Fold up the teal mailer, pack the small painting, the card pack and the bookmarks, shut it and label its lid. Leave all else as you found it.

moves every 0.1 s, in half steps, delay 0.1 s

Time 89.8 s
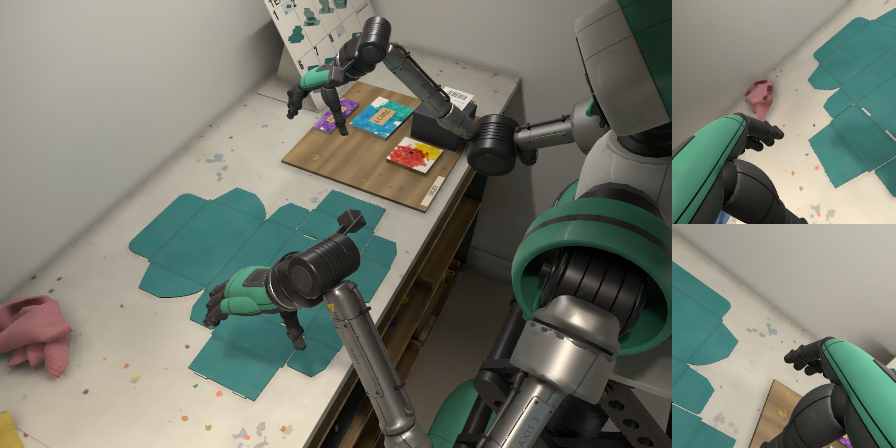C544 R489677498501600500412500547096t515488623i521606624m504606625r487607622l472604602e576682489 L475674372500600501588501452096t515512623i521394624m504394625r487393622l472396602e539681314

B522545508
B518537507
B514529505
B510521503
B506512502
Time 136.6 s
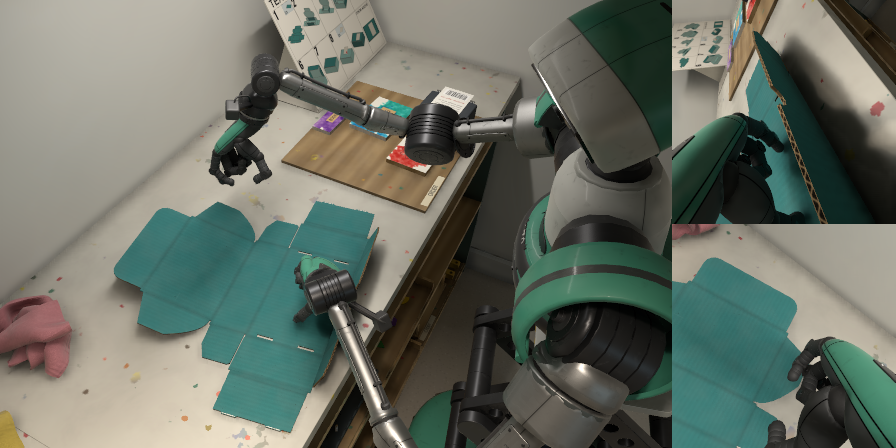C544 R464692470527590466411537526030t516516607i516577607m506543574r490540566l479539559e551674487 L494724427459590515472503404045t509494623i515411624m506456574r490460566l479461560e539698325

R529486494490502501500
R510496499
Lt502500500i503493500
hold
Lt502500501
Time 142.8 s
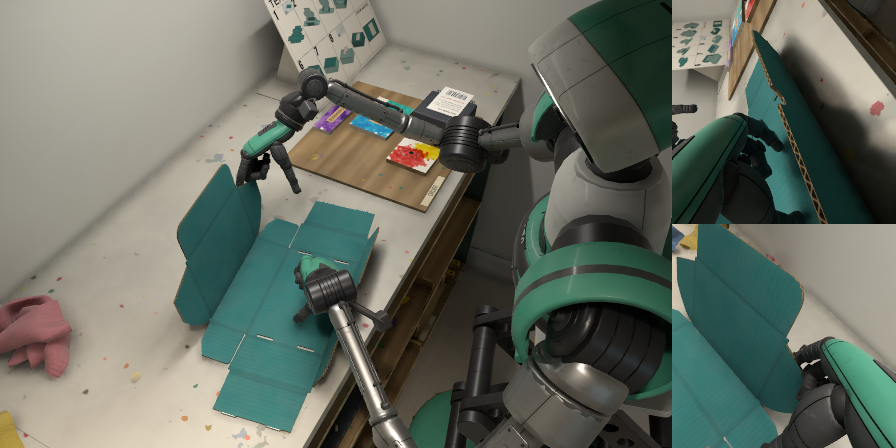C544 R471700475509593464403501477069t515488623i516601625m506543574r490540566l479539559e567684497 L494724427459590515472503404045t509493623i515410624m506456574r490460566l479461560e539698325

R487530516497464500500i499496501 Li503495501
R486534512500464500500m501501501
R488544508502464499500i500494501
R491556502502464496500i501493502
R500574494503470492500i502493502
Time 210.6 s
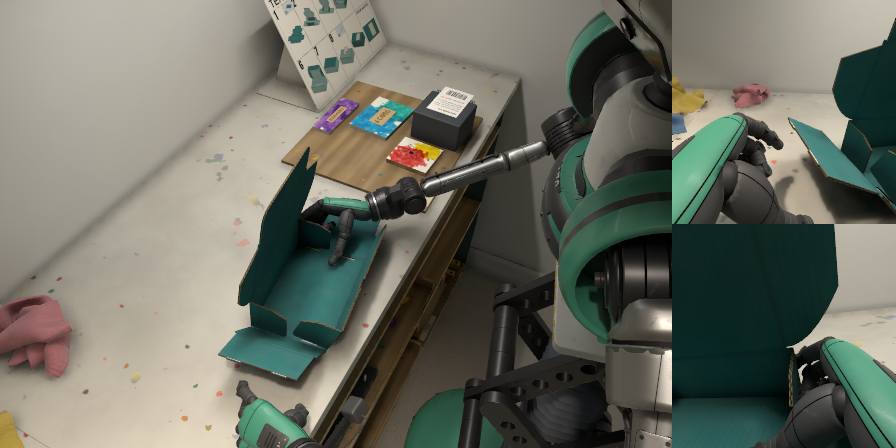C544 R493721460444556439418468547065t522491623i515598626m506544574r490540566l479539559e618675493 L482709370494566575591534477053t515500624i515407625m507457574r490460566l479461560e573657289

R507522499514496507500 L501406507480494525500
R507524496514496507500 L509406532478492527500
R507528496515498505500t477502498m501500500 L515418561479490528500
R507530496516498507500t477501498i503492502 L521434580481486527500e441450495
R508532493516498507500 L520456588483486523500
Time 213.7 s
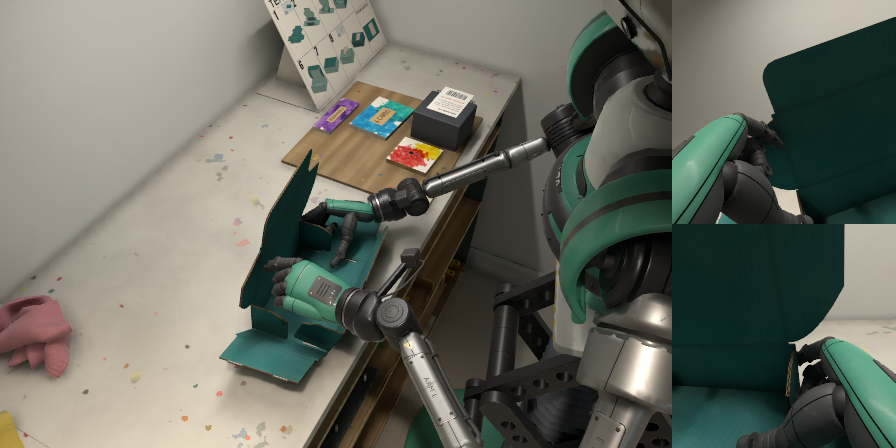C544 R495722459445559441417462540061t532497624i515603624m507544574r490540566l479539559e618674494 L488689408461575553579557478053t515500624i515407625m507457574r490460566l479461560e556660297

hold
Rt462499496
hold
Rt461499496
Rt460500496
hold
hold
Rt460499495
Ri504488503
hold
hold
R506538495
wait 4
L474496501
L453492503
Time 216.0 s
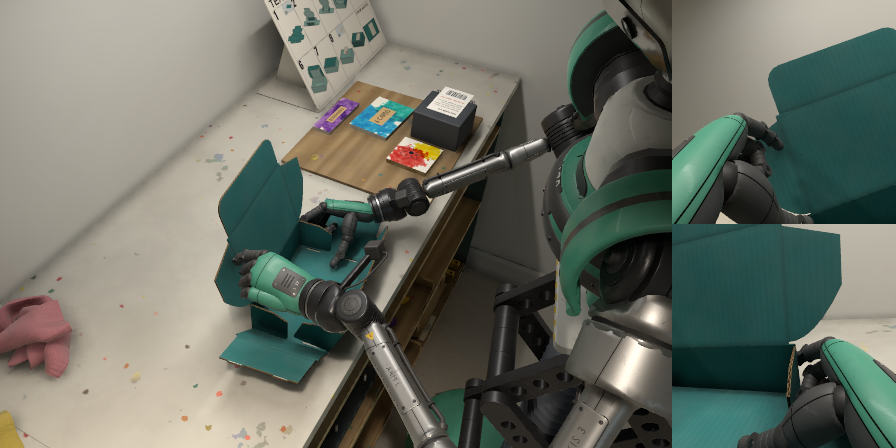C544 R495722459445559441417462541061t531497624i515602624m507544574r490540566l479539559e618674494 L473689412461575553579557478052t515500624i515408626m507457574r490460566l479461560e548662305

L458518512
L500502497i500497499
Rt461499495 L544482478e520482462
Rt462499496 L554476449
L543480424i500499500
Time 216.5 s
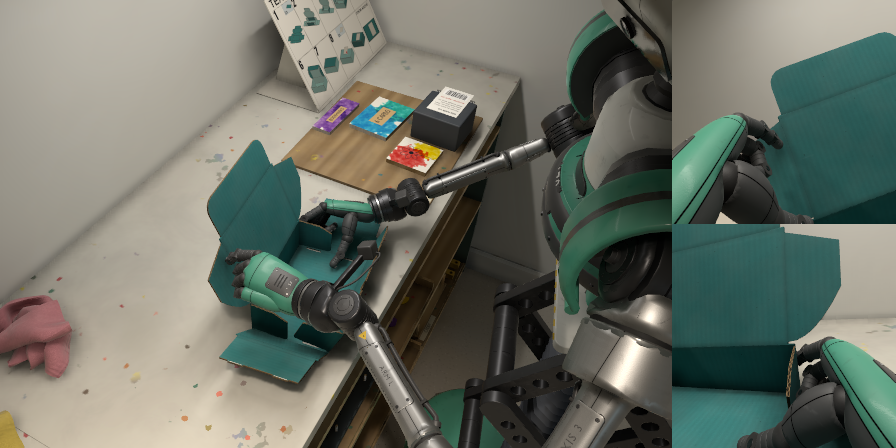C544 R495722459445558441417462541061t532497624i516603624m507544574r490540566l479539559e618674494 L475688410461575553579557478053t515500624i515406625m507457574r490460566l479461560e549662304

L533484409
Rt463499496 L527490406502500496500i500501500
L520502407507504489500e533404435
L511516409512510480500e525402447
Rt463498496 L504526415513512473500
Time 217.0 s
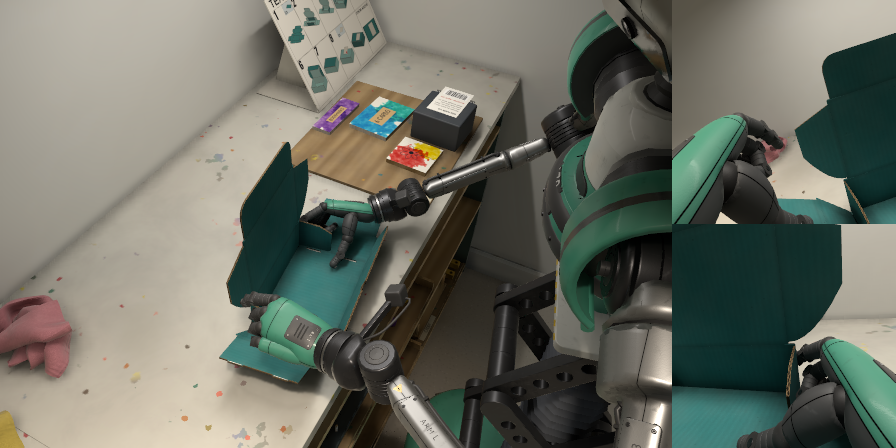C544 R495722459445559441417462541061t532497624i516603624m507544574r490540566l479539559e618674494 L482686385465575556582554478053t515500624i515406625m507457574r490460566l479461560e559643284

L502536425515512471500
Rt463498497 L500550439517512470500
L502568451518512472500
Rt464498497 L503584473520510475500
L506592495519508476500
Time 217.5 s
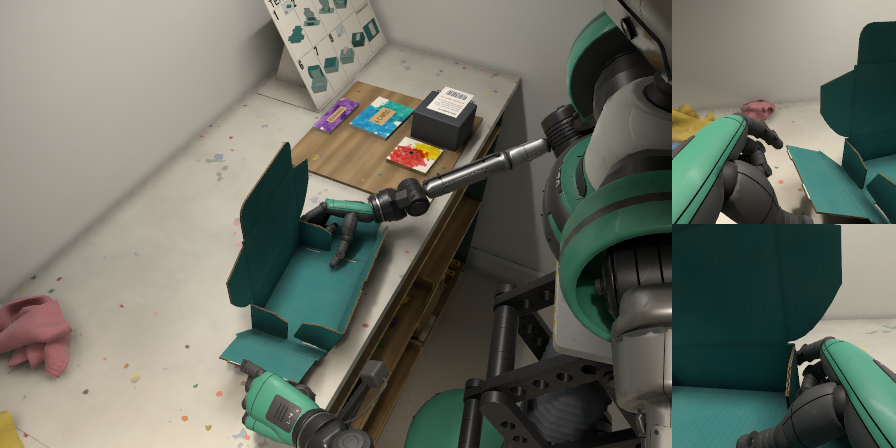C544 R495722459444559441417462540061t532497624i516603624m507544574r490540566l479539559e618674494 L484699369492571570591534475053t515500624i515406625m507457574r490460566l479461560e569640280

L505560506511506485500
L501520504
Rt462499496i502489503
Rt463498497
Rt462499497
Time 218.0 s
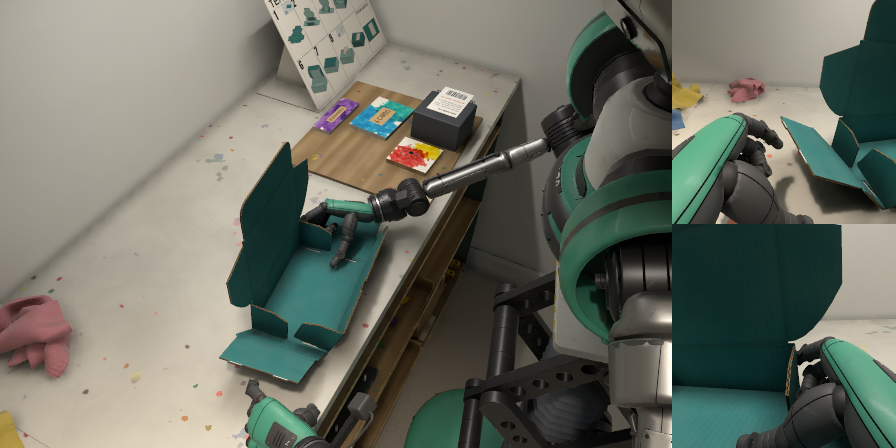C544 R495722459444559441417462540061t532497624i515603624m507544574r490540566l479539559e618674494 L486709369501567575593528474053t515500624i515406625m507457574r490460566l479461560e571651285

Rt461499496
hold
Rt461499495
Rt460499495
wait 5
Rt461499495
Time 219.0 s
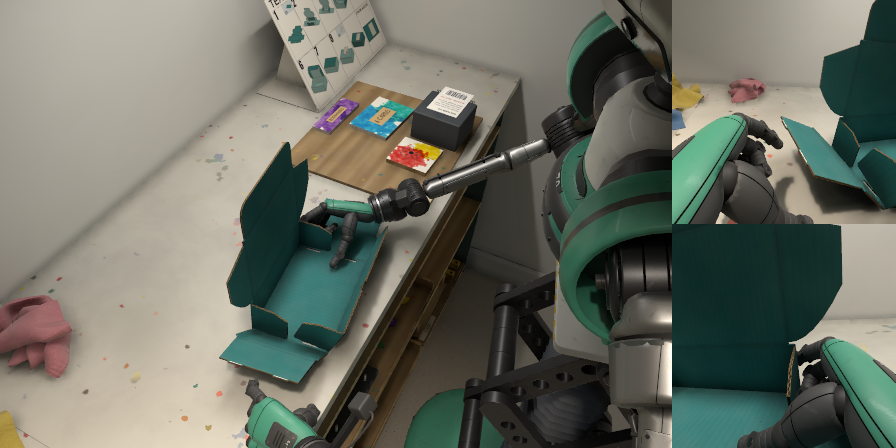C544 R495722459444559441417462541061t532497624i515602624m507544574r490540566l479539559e618674494 L486709369501567575593528474053t515500624i515406625m507457574r490460566l479461560e571651285

Rt462499495
hold
Rt463499496i504488503
hold
Rt464498496
Rt465498496
Rt465498497
Rt465498497
Rt466498497i503489503
Rt467497497
Rt467498498
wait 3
Rt467497498i502488503
hold
hold
Rt466497498
Rt465497498
hold
Rt464498497
Ri502488503
Rt463498497i501488503
Rt462498496
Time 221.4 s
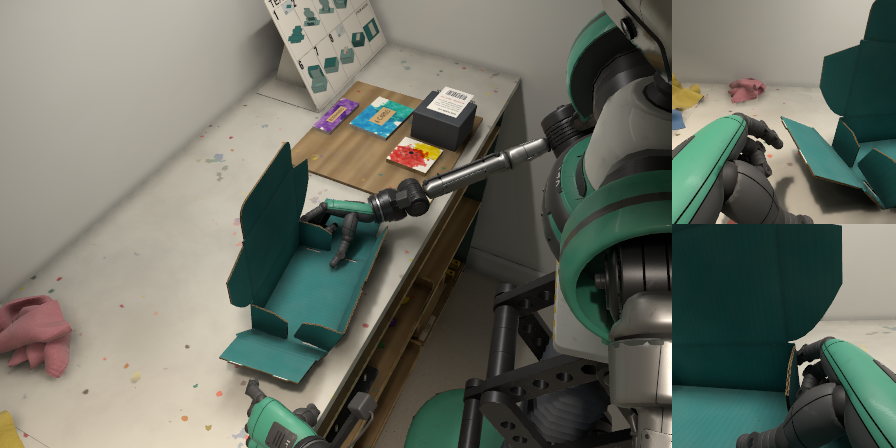C544 R495722459444559441417461540061t532497624i515603624m507544574r490540566l479539559e618674494 L486709369501567575593528474053t515500624i515406625m507457574r490460566l479461560e571651285

Rt461499496
Rt461499496
Rt460500496i503488503
hold
Rt461499495i504488503
Ri504489503
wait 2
Ri504489503
Rt462499496
hold
Rt463499496
Ri504489503
Rt463498496
Rt463498496i504489503
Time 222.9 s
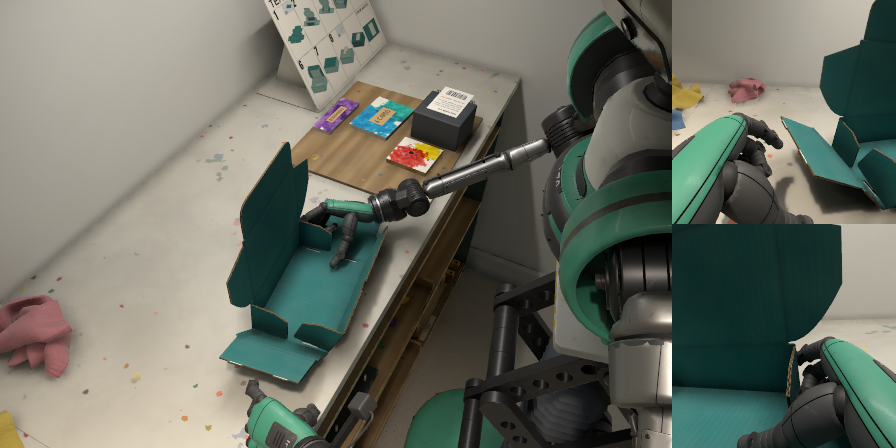C544 R495722459444559441417462541061t532497624i515603624m507544574r490540566l479539559e618674494 L486709369501567575593528474053t515500624i515406625m507457574r490460566l479461560e571651285

Rt464498496 L503502503t500499500i500501500
Rt464498497 L518500511499500493500
L528500521498498489500
L524502532498496491500
Rt464498497 L520502541500494500500
L518494545503492516500
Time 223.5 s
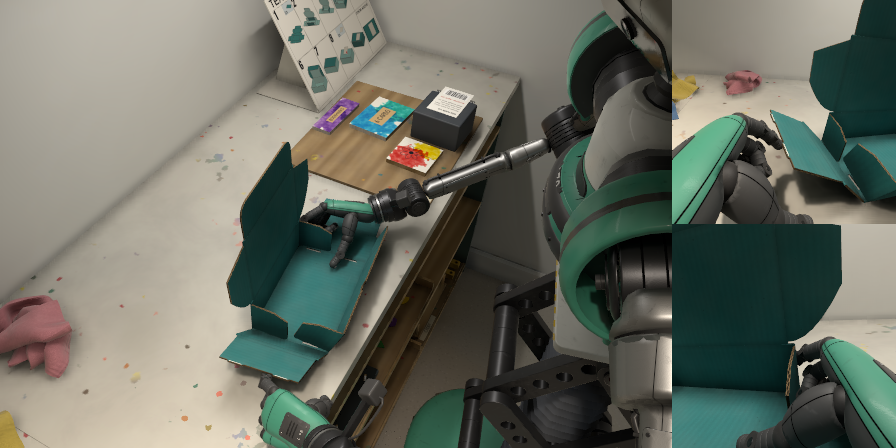C544 R495722459444559441417462540061t533498624i516603624m507544574r490540566l479539559e618674494 L492709375502567574594523476052t515499624i515407625m507457574r490460566l479461560e569647283

L522490547505490527500
Rt465498497 L524492550505488527500i500501501
L523494554504488520500
Rt464498497 L521496556505490515500
Rt463499497i502488503 L517498554505492512500
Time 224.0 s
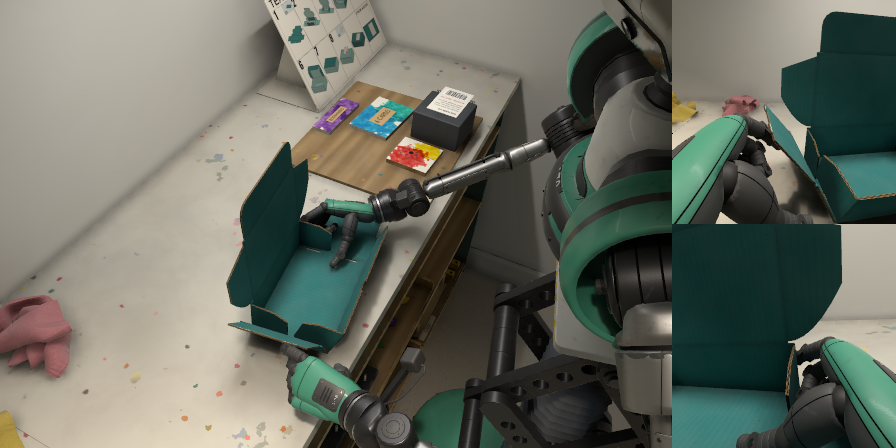C544 R495722459444559441417462540061t533498624i516603624m507544574r490540566l479539559e618674494 L497707387483563576590541486052t515499624i515407626m507457574r490460566l479461560e584661291

L514500554509496508500
Rt462499497 L509500550511500504500
Rt462499497 L499502545513504502500
L494502539511506504500e519534560
Rt461499496 L494502524507504502500i501500499e514522541
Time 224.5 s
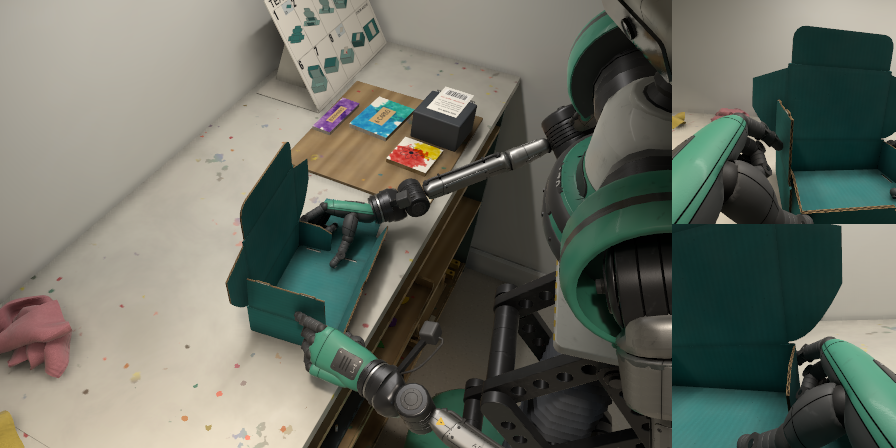C544 R495722459444559441417462540061t532498624i515603624m507544574r490540566l479539559e618674494 L501706401477555580587548492052t515499624i515408626m507457574r490460566l479461560e593673306

L497502508503502500500e503506513
Rt461499496
Rt460499495
Lt500499501i501501501
hold
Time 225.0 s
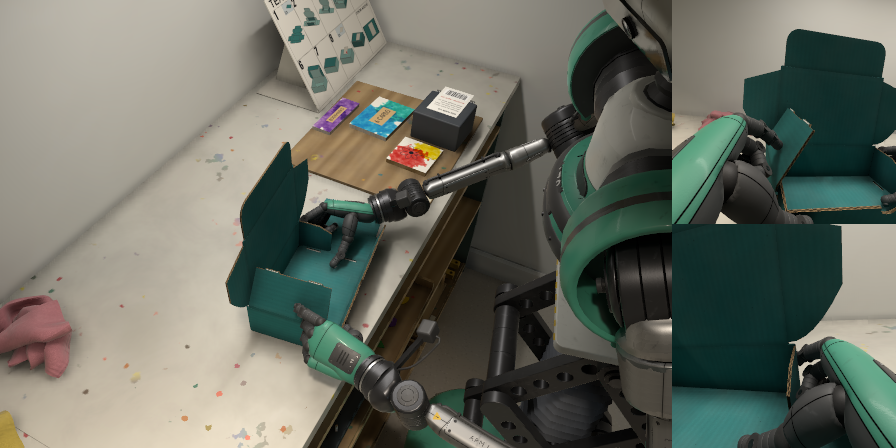C544 R495722459444559441417462541061t531498624i515603624m507544574r490540566l479539559e618674494 L501706404478552582586550492052t515499624i515407624m507457574r490460566l479461560e595676311

hold
Ri504489503 Lt501498500
Lt500499500i500504500
Lt500494501i500508501m500500499r500500499l500500499
Rt461499495 Lt501490501i501513501m500500497r500500497l501500497
Lt501493501i501509501
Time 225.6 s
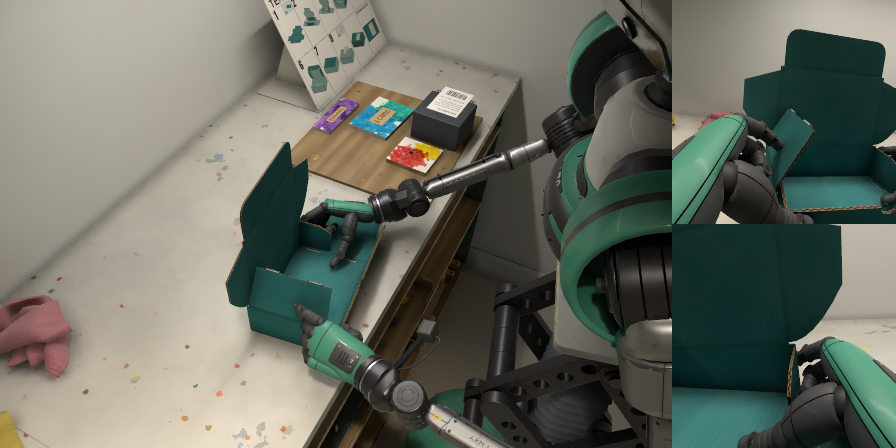C544 R495722459444558441417462541061t531498624i515603624m507544574r490540566l479539559e618674494 L501706404478552582586550492049t515497625i514409625m507457573r490460565l479461559e595676311

Rt462499496 Li501507500m500500497r500500497l501499497
Rt463498496i505489503 Lt500499500i500503500m500500497r500500497l501500497
Rt464498496 Lt500501499i500501500m500500497r500500497l500500498
Rt464498496 Lt500502499m500500497r500499498l500499499
Rt465498497 Li500500499m500500499
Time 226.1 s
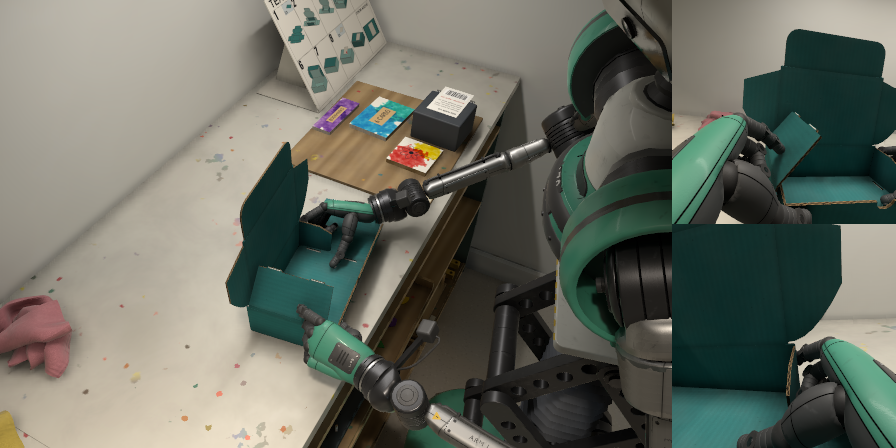C544 R495722459444559441417462541061t532498624i516603624m507544574r490540566l479539559e618674494 L501706404478552582586550492044t515494625i515413626m507456568r490460560l479461555e595676311

Rt465497497i503489503 Li500497500m500500501r500499501l500500501
Rt466497497 Lt500501500m500500502r500500502
Lm500500503r500500502l500501502
Rt466498498 Lt500501500i500499500r500500502l500500502
Lm500500502
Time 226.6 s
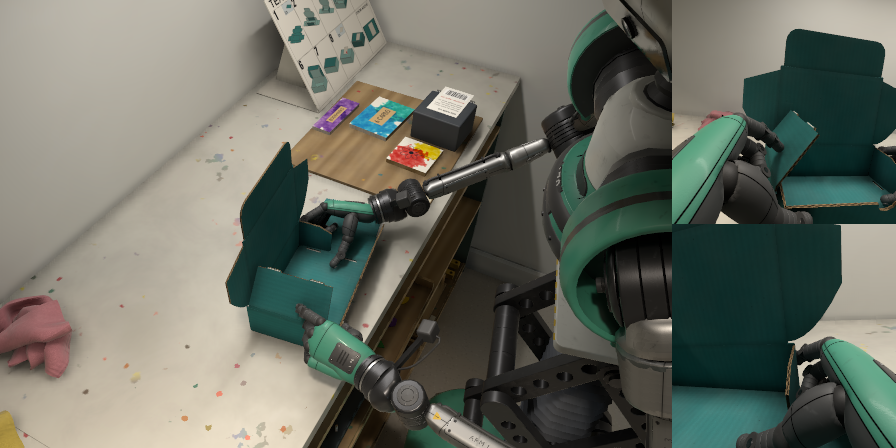C544 R495722459444559441417461540061t533498624i516603624m507544574r490540566l479539559e618674494 L501706404478552582586550492048t515497625i515410626m507457570r490459562l479461556e595676311

Rt465498498i502488503 Lr500500502l500500501
Li500499500m500500501
Rt466497497 Ll500500501
Lt500501500m500500501
Rt465497497
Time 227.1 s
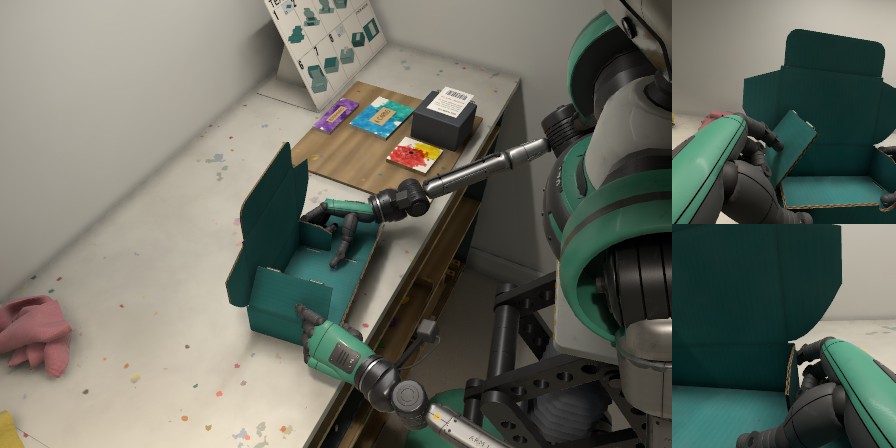C544 R495722459444559441417461540061t533498624i516603624m507544574r490540566l479539559e618674494 L501706404478552582586550492049t515497625i515409626m507457572r490459564l478461558e595676311

Rt463498497
Rt463499497
hold
Rt463498497
Rt462498497
hold
Rt462498496
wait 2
Rt461499496
hold
Rt461499496 Lr500500501
hold
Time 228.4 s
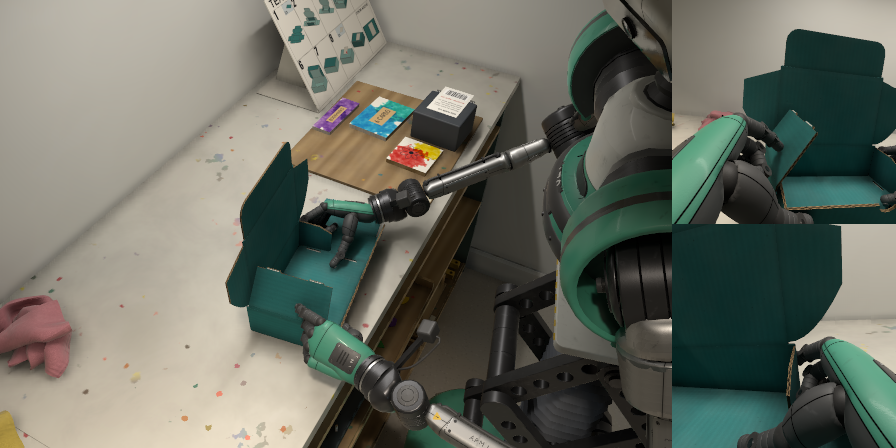C544 R495722459444558441417462541061t532498624i515603624m507544574r490540566l479539559e618674494 L501706404478552582586550492050t515498625i514409626m507457572r490459565l478460558e595676311

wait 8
Rt460498495
hold
Rt460499495
hold
Ri504488503
hold
hold
Rt461499495
hold
Rt462499495
Rt462498496
hold
Rt463498496i505489503
Rt464498496
hold
Rt464498497 Lt500499500i501503497
Ri503489503 Li501502499
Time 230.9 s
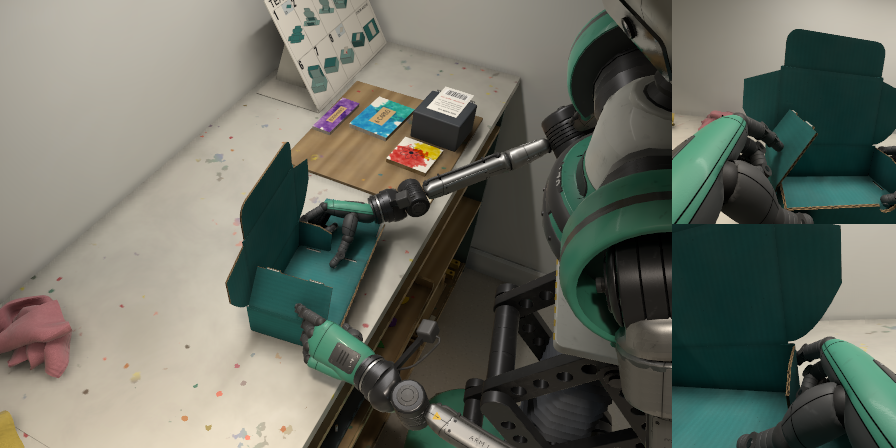C544 R495722459444559441417462541061t533498624i516602624m507544574r490540566l479539559e618674494 L501706404478552582586550492050t515498625i515410625m507457572r490459565l478460558e595676311

Rt464498497 Li500503498
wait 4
Rt463498497i502488503
hold
Ll502501504
Rt463498497 Ll501499507
Rt462498497 Ll499499507
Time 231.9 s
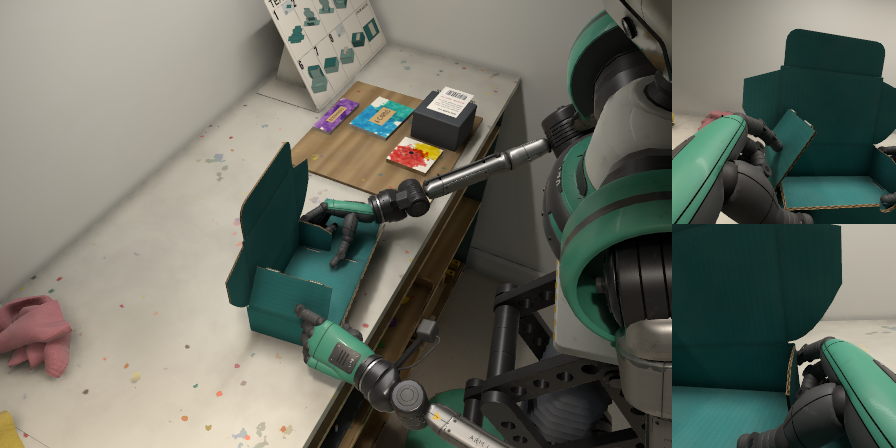C544 R495722459444559441417461540061t532498624i515603624m507544574r490540566l479539559e618674494 L501706404478552582586550492049t515498625i514411623m507457572r490459565l479461559e595676311

Ll498499508
Rt462498496 Ll498498508
Ll499497508
Rt461498496 Ll499496508
Rt460499496 Ll500495507
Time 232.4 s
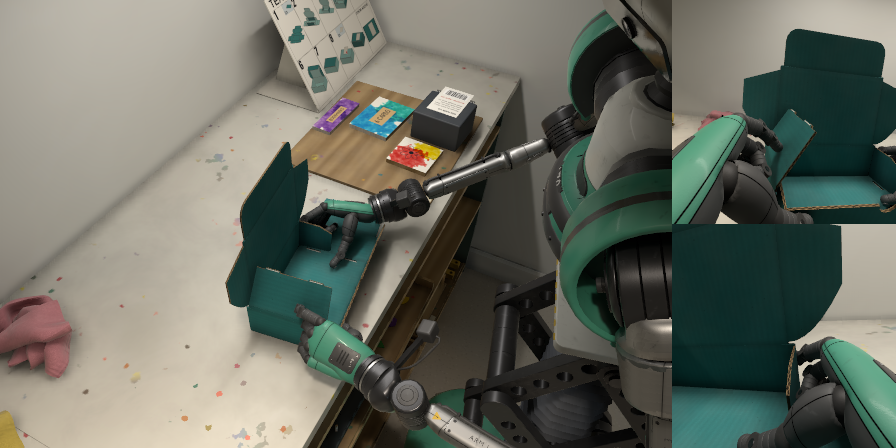C544 R495722459444559441417462541061t532498624i515603624m507544574r490540566l479539559e618674494 L501706404478552582586550492049t515498625i514411623m507457572r490459565l477459572e595676311

Ll500494507
Rt460499495 Ll500494507
Ll500496506
Ll501497505
Ll501498504
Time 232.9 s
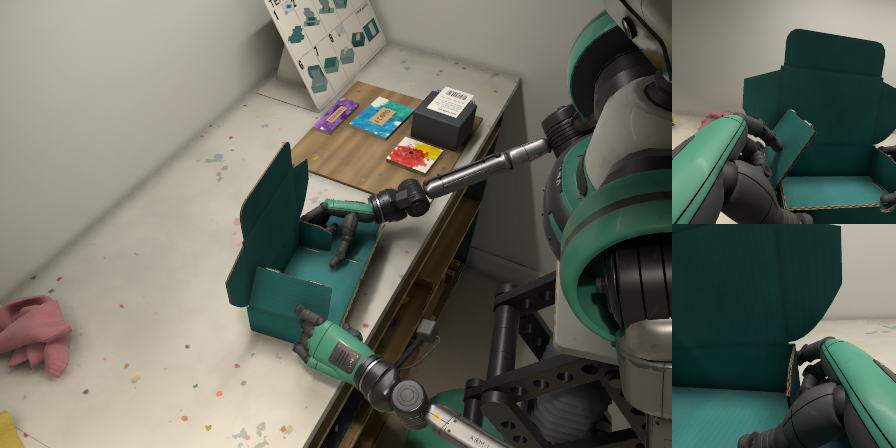C544 R495722459444558441417462541061t531498624i515603624m507544574r490540566l479539559e618674494 L501706404478552582586550492049t515498625i514411623m507457572r490459565l476451585e595676311

Ll501498504
Ll501498504
L496504501l501498504
Rt461499495 Ll501497504
Ri504488503 Ll501497504
Rt462498496 Ll501497504
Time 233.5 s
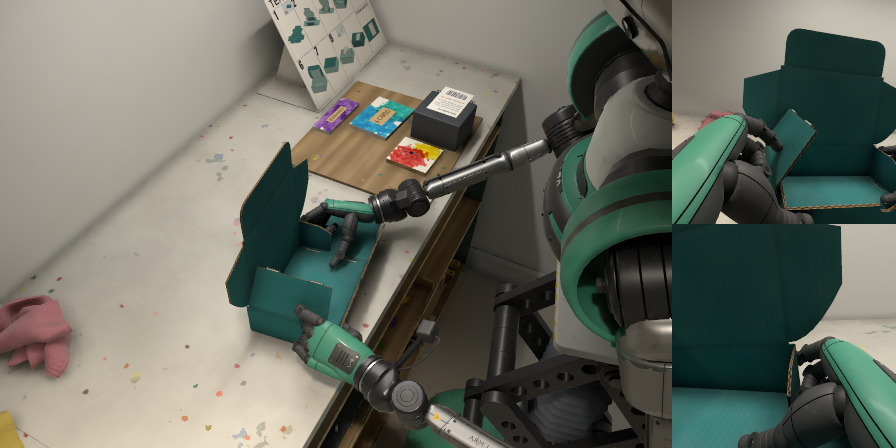C544 R495722459444558441417462541061t531498624i515603624m507544574r490540566l479539559e618674494 L501706404478552582586550492049t515498625i515411623m507457572r490459565l476447593e595676311

Ll501497503
Rt463498496 Ll501497503
Ri504489503 Ll501497503
Ll501497503
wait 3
L489504515505514493500
